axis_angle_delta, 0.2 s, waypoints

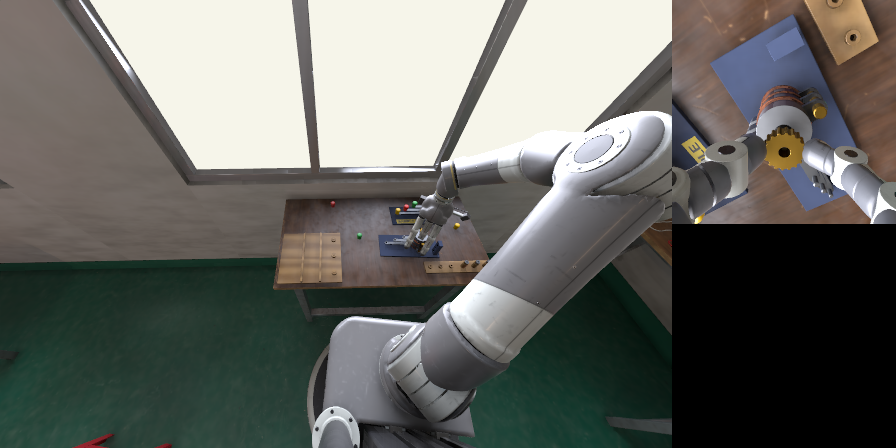R 543 -131 881, -1 0 -100, -89 46 1, 26, tips 0 -25 175, 30 96 176, 0 24 177, -30 103 173. Base. Camera 13 164 1596, 59 6 -81, 10 -100 0

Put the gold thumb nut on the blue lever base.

position: 0.0 0.0 -0.5; rotation: -0.09 0.00 -1.00 0.6; gripper: 1.1; thumb: 0.0 1.3 -0.4; index: 0.0 0.0 0.0; middle: 0.0 -2.0 -0.7; ring: 0.0 0.5 -0.3
base: 0.0 0.0 0.0
